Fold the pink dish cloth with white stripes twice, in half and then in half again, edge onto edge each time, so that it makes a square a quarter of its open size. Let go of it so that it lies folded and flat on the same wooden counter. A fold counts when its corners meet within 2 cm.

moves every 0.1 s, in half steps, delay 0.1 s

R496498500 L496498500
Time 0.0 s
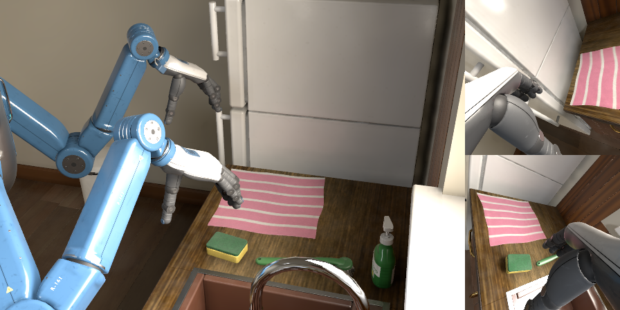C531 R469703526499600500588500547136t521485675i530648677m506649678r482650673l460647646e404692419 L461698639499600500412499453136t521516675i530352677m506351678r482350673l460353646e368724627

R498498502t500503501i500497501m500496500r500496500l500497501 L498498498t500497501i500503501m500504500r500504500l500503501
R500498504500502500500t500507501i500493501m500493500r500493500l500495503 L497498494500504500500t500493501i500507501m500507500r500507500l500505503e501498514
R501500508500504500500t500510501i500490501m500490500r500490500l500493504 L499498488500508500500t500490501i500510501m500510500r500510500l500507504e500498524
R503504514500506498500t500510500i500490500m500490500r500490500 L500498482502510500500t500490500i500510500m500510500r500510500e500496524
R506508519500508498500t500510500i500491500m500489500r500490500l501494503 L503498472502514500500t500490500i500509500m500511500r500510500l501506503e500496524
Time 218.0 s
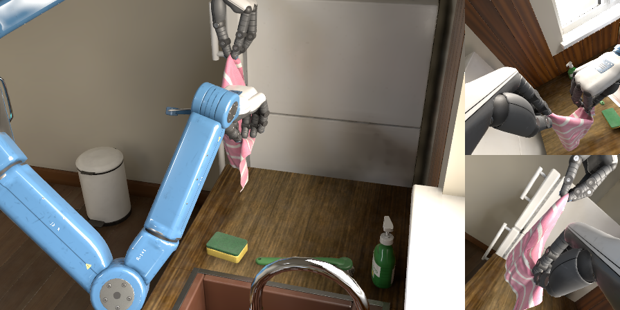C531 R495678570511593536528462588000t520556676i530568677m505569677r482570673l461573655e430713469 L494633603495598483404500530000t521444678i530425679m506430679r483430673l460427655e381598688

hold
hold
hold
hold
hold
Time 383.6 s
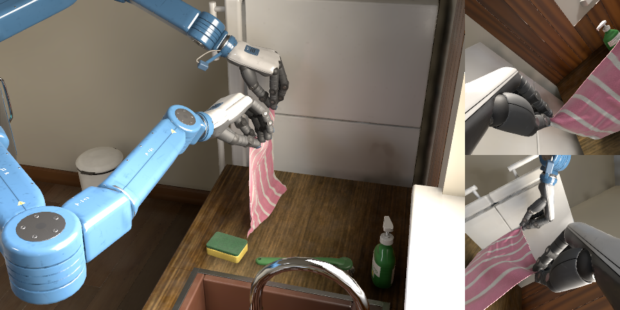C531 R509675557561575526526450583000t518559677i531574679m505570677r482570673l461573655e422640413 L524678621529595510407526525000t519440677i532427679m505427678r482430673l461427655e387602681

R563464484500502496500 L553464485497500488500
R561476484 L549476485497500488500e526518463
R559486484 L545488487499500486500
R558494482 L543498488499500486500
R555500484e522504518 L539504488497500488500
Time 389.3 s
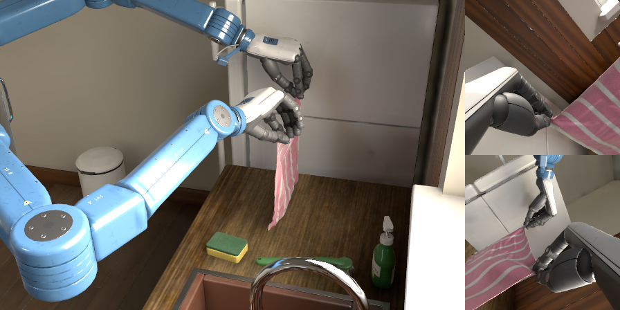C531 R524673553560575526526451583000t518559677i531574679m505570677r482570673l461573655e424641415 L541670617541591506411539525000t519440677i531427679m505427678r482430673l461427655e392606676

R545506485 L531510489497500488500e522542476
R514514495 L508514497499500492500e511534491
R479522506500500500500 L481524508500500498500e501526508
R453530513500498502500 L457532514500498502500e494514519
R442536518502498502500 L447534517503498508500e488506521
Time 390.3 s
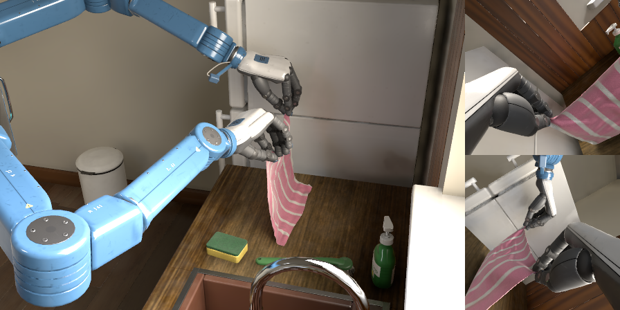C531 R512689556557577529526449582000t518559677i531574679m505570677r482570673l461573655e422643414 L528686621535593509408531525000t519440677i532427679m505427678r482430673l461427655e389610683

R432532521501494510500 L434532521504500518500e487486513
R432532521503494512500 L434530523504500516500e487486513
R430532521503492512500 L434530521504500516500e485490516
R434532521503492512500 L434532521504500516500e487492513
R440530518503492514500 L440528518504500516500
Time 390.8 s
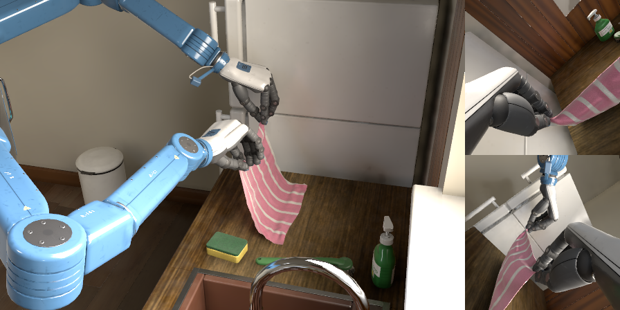C531 R493698562547581535526450582000t518559677i531574679m505570677r482570673l461573655e421644413 L511696626523597512405519526000t519440677i532427679m505427678r482430673l461427655e382607690

R443528518503492514500 L443526518504500516500
R455524513503494510500 L453522515503500514500
R463520510503494508500 L463518512503500510500
R475512507501496506500 L475510509503500508500
R484506506500498504500 L482506506
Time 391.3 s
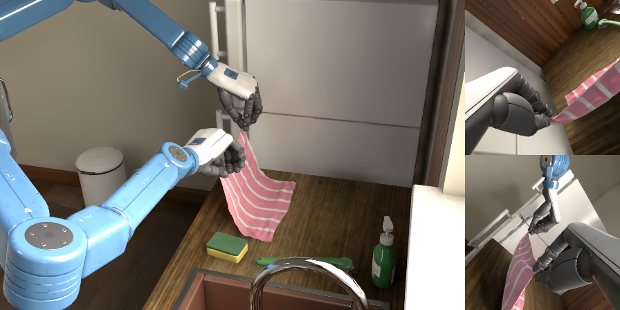C531 R482704565538584539526450583000t518559677i531573679m505570677r482570673l461573655e420645412 L500702630514598515404510526000t519440677i532427679m505427679r482430673l461427655e379606693

R490502503
L494500501
hold
hold
hold
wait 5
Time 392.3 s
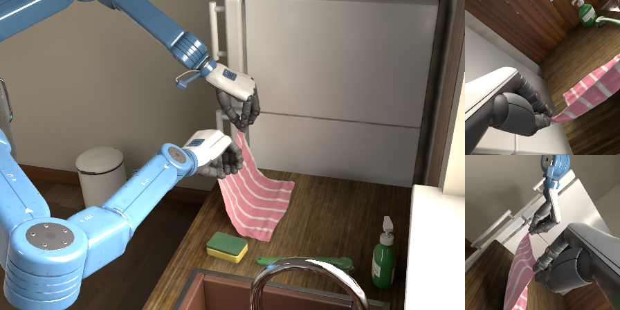C531 R482705566537584539526450583000t518559677i531573679m505570677r482570673l461573655e420645413 L499702630513598515404509526000t519440677i532427679m505427679r482430673l461427655e379605694

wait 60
R496504500 L498504500500500502500
R498514500498498502500 L502514498
R500528498498498504500 L508530495501500506500
R504538498498498504500 L513540493501500508500
R510548495499498506500 L521546490503500508500e535552472
R517548492499496506500 L527550487503500508500e539564468
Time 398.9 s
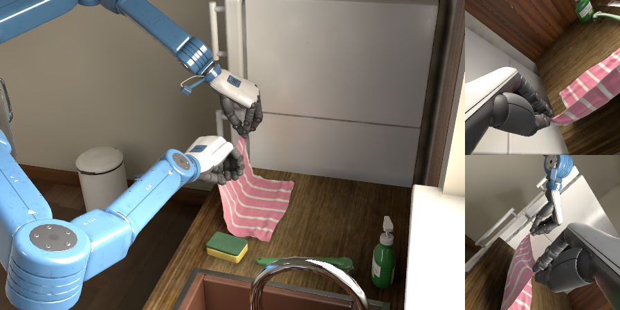C531 R483712565534586539526452584000t518559677i531573679m505570677r482570673l461573655e422648414 L502710628507599515404503526000t519440677i532427679m505427679r482430673l461427655e385612689

R521546490499496508500 L531550485503500508500
R525544487497496508500 L533546485503500508500
R527538485497498506500e524496520 L533540485503500508500
R527534487499498506500 L533538485501500506500
R523528490499498506500 L529530487500500504500
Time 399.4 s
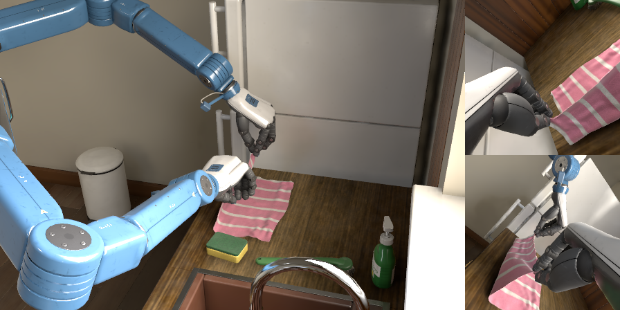C531 R490725562526589538526455586000t518559677i531573679m505570677r482570673l461573655e426647417 L511723625497598517404493526000t519440677i532427679m505427679r482430673l461427655e394625677

R519522492 L523522492500500502500
R516516494498500502500 L519516492500500502500
R514516495496500504500 L517516492
R518516494 L517518492500500502500
R519518494496498502500 L521522492500500502500
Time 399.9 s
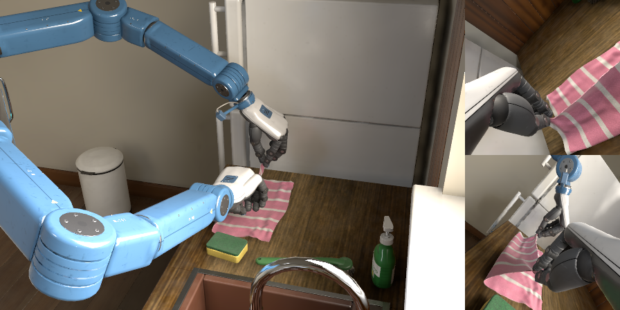C531 R496731559522590537527458587000t518559677i531573679m505570677r482570673l461573655e430645420 L517730622493598517404489526000t519440677i532427679m505427679r482430673l461427655e399633669

R521520492496498504500 L525524489500500502500
R521518494496498504500 L527524487500500502500e515564450
R525522489496500504500 L531524487498500500500e515574446
R525520491498500504500 L529528489498500500500e514572438
R519516494498498502500 L521520492e511556445
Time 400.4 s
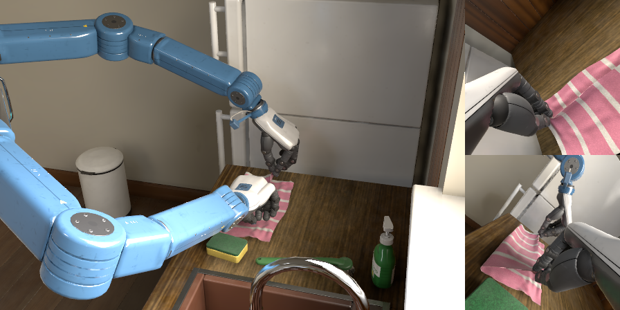C531 R503738556518592534528462588000t518559677i531573679m505570677r482570673l461573655e432650423 L525738619489598516405485527000t519440677i532427679m505427679r482430673l461427655e403647657

R510508497 L512512495500498498500e508538457
hold
hold
R496496500500502500500
hold
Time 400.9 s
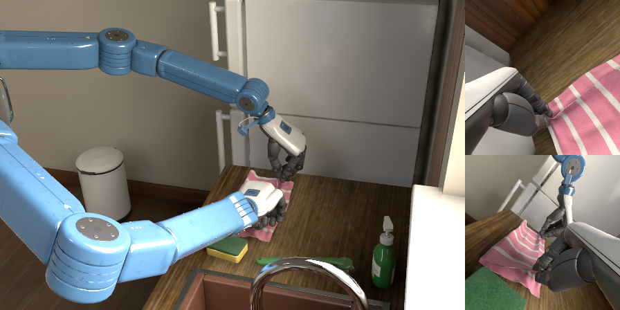C531 R505740556517592534527462589000t518559677i531573679m505570677r482570673l461573655e432651424 L528741618489598515405485526000t519440677i532427679m505427679r482430673l461427655e404651654

hold
hold
hold
hold
hold
hold
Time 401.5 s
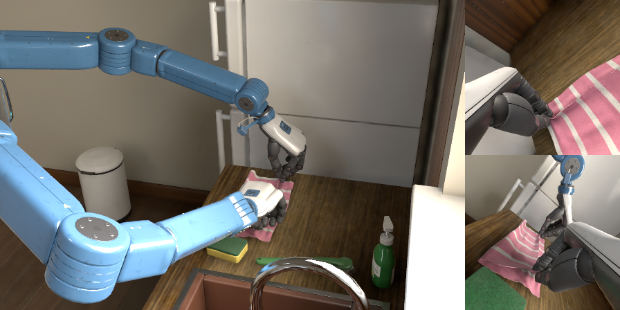C531 R505740556516592534528462588000t518559677i531573679m505570677r482570673l461573655e432651423 L528741618489598516404486526000t519440677i532427679m505427679r482430673l461427655e404651654

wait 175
R502500500500498500500 L506496497498500498500
R508502499500498502500 L518496496e507528449
R512506497502500502500 L523498494498500498500e508536437
R514508495504500502500 L523502494498500496500e513530430
R512512495 L521502494498500496500
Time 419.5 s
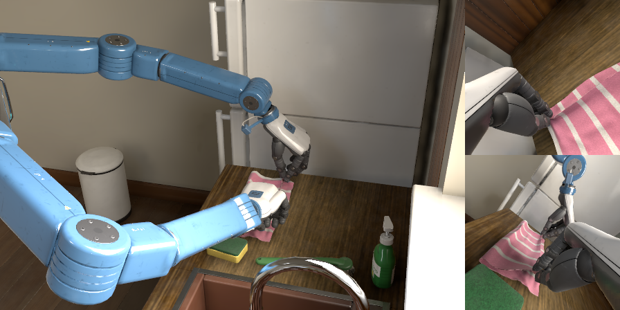C531 R508742555515592535527462588000t518559677i531573679m505570677r482570673l461573655e432654424 L533741617490599514404487526000t519440677i532427679m505427679r482430673l461427655e405656645

R508510497502500500500 L518500496498500496500
R504510500502500498500 L510502497498500496500
R502506500 L504502500498500496500
hold
R498498500
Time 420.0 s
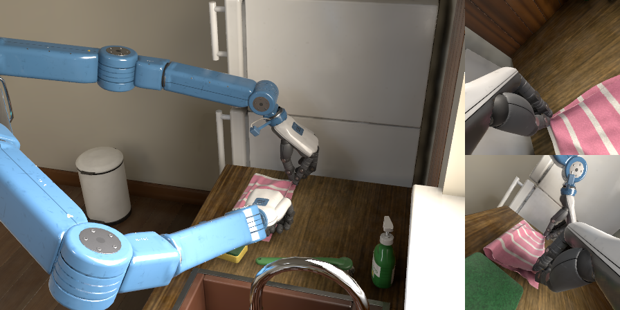C531 R510745554515592537527460587000t518559677i531573679m505570677r482570673l461573655e432658425 L538743616491599511404489527000t519440677i532427679m505427679r482430673l461427655e407658634

hold
hold
R498496500
hold
R496498496498500502500t505514495i498490496m501500499r500501500l500501500 L494494501497500494500t504486495i498510496m501503497r500499500l500499500
R493500487496498504500t504504498i499498499m500505501r500507500l499507501 L500494500495500486500t503496498i498501499m500497499r500493500l499493501
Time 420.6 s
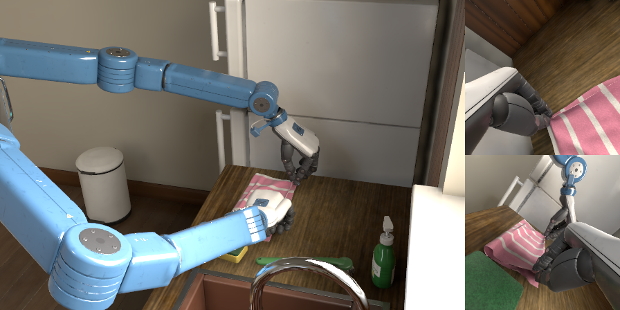C531 R510745554515592537527460588000t518559677i531573679m505571677r482570673l461573655e432657425 L538743616492599511404490526000t519440677i532427679m505427679r482430673l461427655e407658636

R491498487491498507500t504501500i499503500m500503501r500505500l500505500 L500494504494498482500t503500499i498500499m500499499r500495500l500495500
R491494493483498508500t503494501i499505499m500506501r500507500l500507500 L498494504492498481500t502506501i499494500m500496500r500493500l500493500
R494492497477500508500t503489501i499506498m500507500r500508500l500508500 L496494504492500479500t503510501i499491500m500493500r500493500l500493500
R497490492473500509500t501486500i500514499m500511500r500510500l500508500 L498496502491502475500t503514500i499484500m501488500r500490500l500491500
R497488488469500509500i500509499m500509500r500509500l500509500 L502496498491502473500i500490499m500491500r500491500l500491500e480534540
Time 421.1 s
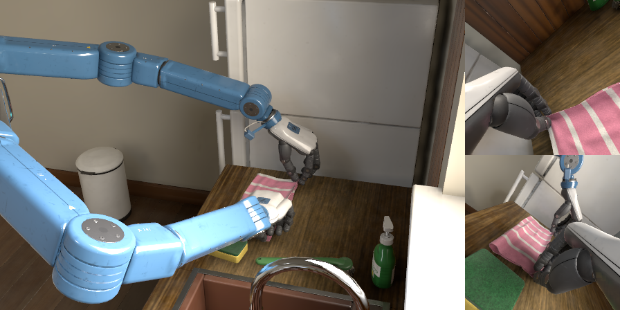C531 R509746551508597524529474592007t522552677i530581678m506580678r482581673l461584655e436651427 L541742616510599506404508526007t521447677i530419679m505419678r482420673l460417655e402660655

R496488484469500509500t500496500i500503500 L504494498491500475500t500505500i500497499
R494488484469500509500t500499500 L506494497492500477500
R495490486469500509500 L508494497492500481500
R495488490473500507500t500499500i500501500m500502500r500501500l500502500 L506494497495500486500t500501500i500499500m500498500r500498500l500498500
R495482494484498504500t500495500i500505500m500505500r500505500l500505500 L500488498497500492500t500505500i500495500m500495500r500494500l500494500
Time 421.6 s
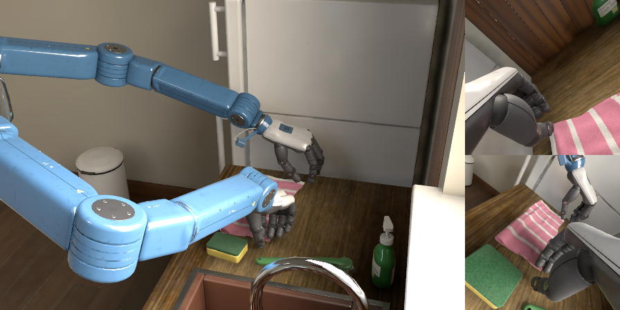C531 R508744544500600496530504595020t522546677i530587678m506587678r482588673l461591655e441646432 L545741615530595500408529525021t522455677i530413678m506412678r482412673l460409655e398666662

R496472500494498501500t500493500i500507500m500507500r500507500l500506500 L494480499t500508500i500492500m500492500r500491500l500491500
R494458501498500500500i500505500m500505500r500505500 L490466501t500511500i500490500m500490500r500490500l500490500
R494448503 L488456503t500511500i500489500m500489500r500490500l500490500
R497448508502500500500 L482456506500500502500t500511500i500489500m500489500r500490500l500490500
R496456519504500500500 L474464505500500504500t500511500i500489500m500490500r500489500l500489500
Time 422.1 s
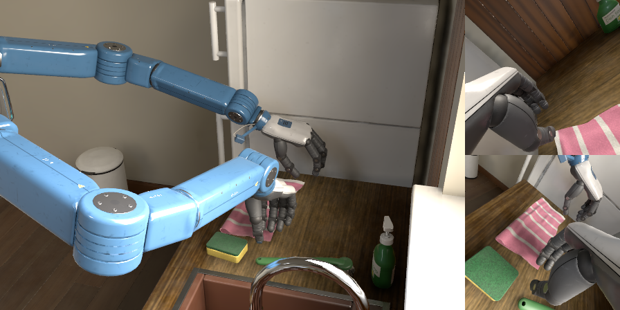C531 R508734544499600492530508595034t522539677i530594678m506594678r482595673l461597655e441644431 L545734615532595499408531525048t521468677i530399678m505398678r482398673l460395655e396663667

R497462530506500499500 L457470510501502508500t500511500i500489500m500490500r500489500l501490500
R498464544506500499500 L439474516501502510500t500511500i500489500m500490500r500489500l501492500
R496468559506500499500 L420478520501502512500l500494500e474476559
R495474571504500500500 L404484522501502514500m500496500l500496500e464478566
R495480575504500500500 L396486525501502514500e459478568
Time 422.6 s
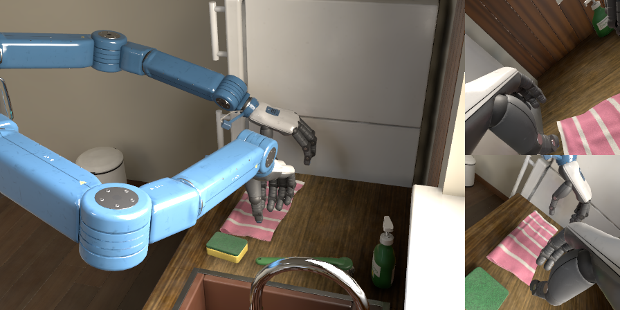C531 R508726555500600497530503595034t522539677i530594678m506594678r482595673l461597655e445643436 L530727619526597500407525526078t521483677i530383678m505384678r482382673l461381655e388657684

R495486575506498499500 L394486525501502514500l500499500
R496492557 L396484525502502516500
R498496536 L402484524502502516500
R498496516 L408480521499502514500e461474548
L410478523499502514500e462472544
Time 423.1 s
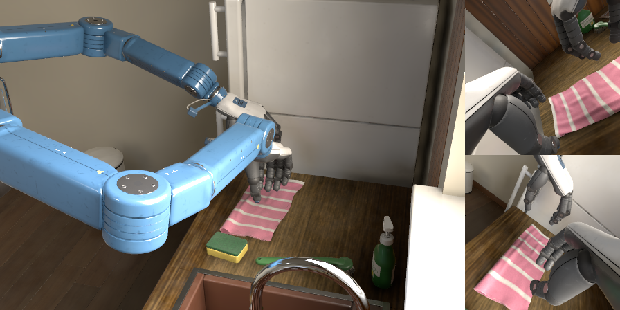C531 R508723570499600499529501596034t522539677i530594678m506594678r482595673l461597655e451645444 L503723625518598501405517527080t521484677i530383678m505383678r482382673l461379655e374652702

L410476525499502514500e458472544
L412476525499502512500e456476543
L414474527499502512500e458476538
L412474527499502512500e454474539
L414474525499502512500
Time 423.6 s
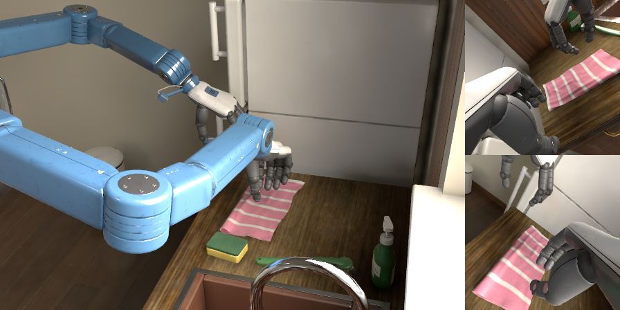C531 R508723570500600500529500596034t522539677i530594678m506594678r482595673l461597655e450645444 L480716631510599501404509528080t521484677i530383678m505383678r482382673l461379655e360646715

L416474525499502512500
L424474524499502510500
L434478521499502510500
R498498502 L447482515
L459486514501502506500
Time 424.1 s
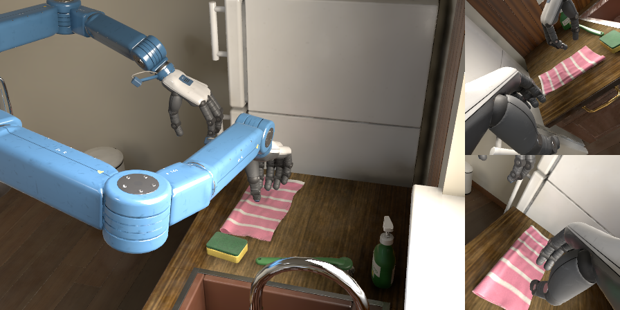C531 R508723570500600500529500596034t522539677i530594678m506594678r482595673l461597655e450645444 L460710637504600500404504529080t521484677i530383678m505383678r482382673l461379655e347641724

L471490511501500506500
L482492506
L490496501
hold
hold
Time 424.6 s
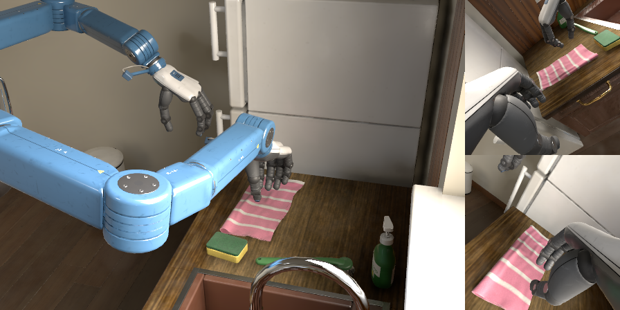C531 R508723570500600500529500596034t522539677i530594678m506594678r482595673l461597655e450645444 L455708639501600500404501529080t521484677i530383678m505383678r482382673l461379655e344640725

hold
R496496517502502500500t500497500i500504500m500503500r500504500l500504500
R496498537500504500500t500493500i500507500m500507500r500507500l500508500
R494502565500508500500t500493500i500507500m500507500r500507500l500508500
R495504587500510498500t500495500e539506572
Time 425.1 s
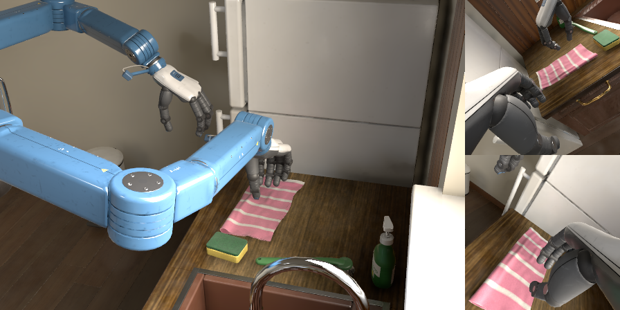C531 R508724578499600500532500595046t521533677i530600678m506600678r482601673l461604655e454646450 L455708639501600500404501529080t521484677i530383678m505383678r482382673l461379655e344640725

R494510597500510498500m500502500e540508580 Le506494497
R493516593500512498500e536510581 L496498502
R490524581500514498500
R489528569500514498500
R491536551502512498500
